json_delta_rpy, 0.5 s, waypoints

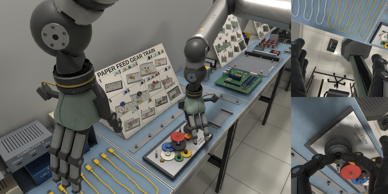R 413 -95 862, -2 1 -100, -69 73 2, 10, tips 0 -16 129, 23 82 143, 0 11 131, -23 82 143. L 474 341 1120, 0 0 -100, 0 -100 0, 126, tips 0 76 145, 23 -74 147, 0 -74 147, -23 -74 147. Base. Camera 233 533 1426, 44 -71 -55, -87 -49 -5

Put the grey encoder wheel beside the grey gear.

{"right": {"position": {"x": 0.1, "y": 0.8, "z": -3.0}, "rotation": {"roll": 0.2, "pitch": -0.2, "yaw": -0.3}, "grip": 0.00, "thumb": {"thumb_x": 0.0, "thumb_y": 3.6, "thumb_z": -1.9}, "index": {"index_x": 0.0, "index_y": -0.2, "index_z": 0.1}, "middle": {"middle_x": 0.0, "middle_y": -5.9, "middle_z": -3.0}, "ring": {"ring_x": 0.0, "ring_y": 0.0, "ring_z": -0.1}}, "left": {"position": {"x": 0.0, "y": 0.3, "z": -0.1}}, "base": {"forward": 0.0, "left": -0.1, "turn_left": 0.0}}
